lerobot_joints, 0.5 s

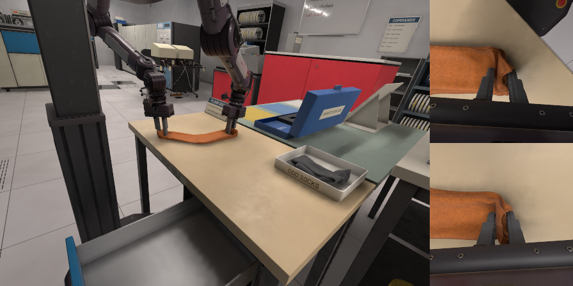R joints 27 -9 -27 38 -25 -71 -42, 466 -2 195, -13 -1 -99, 99 6 -13, 16. L joints -7 44 -63 105 -16 -53 -58, 187 122 195, 7 -10 -99, -60 79 -13, 20. Torso joints 877. Base. Camera -154 -623 530, 59 69 -42, 78 -62 8
{"right_j1.pos": 27.2, "right_j2.pos": -9.2, "right_j3.pos": -27.2, "right_j4.pos": 38.2, "right_j5.pos": -25.0, "right_j6.pos": -71.4, "right_j7.pos": -41.9, "right_grip.pos": 15, "left_j1.pos": -7.2, "left_j2.pos": 44.4, "left_j3.pos": -62.7, "left_j4.pos": 104.9, "left_j5.pos": -16.2, "left_j6.pos": -53.1, "left_j7.pos": -58.1, "left_grip.pos": 18, "t1.pos": 877.4, "forward.pos": 0.0, "left.pos": 0.0, "turn_left.pos": 0.0}

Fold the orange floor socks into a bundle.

{"right_j1.pos": 26.4, "right_j2.pos": -9.1, "right_j3.pos": -26.9, "right_j4.pos": 39.2, "right_j5.pos": -25.6, "right_j6.pos": -72.2, "right_j7.pos": -41.6, "right_grip.pos": 0, "left_j1.pos": -6.9, "left_j2.pos": 44.1, "left_j3.pos": -62.9, "left_j4.pos": 104.7, "left_j5.pos": -15.8, "left_j6.pos": -52.6, "left_j7.pos": -58.4, "left_grip.pos": 3, "t1.pos": 877.1, "forward.pos": 0.0, "left.pos": 0.0, "turn_left.pos": 0.0}
